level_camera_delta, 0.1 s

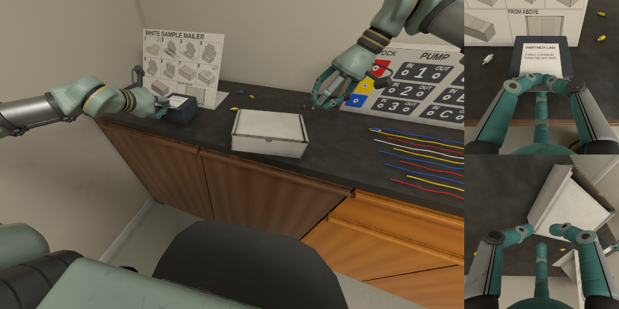R 269 230 445, -34 94 6, -93 -34 15, 29, tips 0 -23 147, 19 11 146, -19 11 146. L -252 291 539, 30 52 80, 90 -43 -6, 0, tips 0 7 146, 6 -1 147, -6 -4 146. Base. Head 13 46. Camera 378, 0 72 69, 100 0 0

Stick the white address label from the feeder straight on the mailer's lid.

R500500500500500500501t500500500i500500500m500500500 L499489502499500500543t500472479i463519463m534520466 B500500500
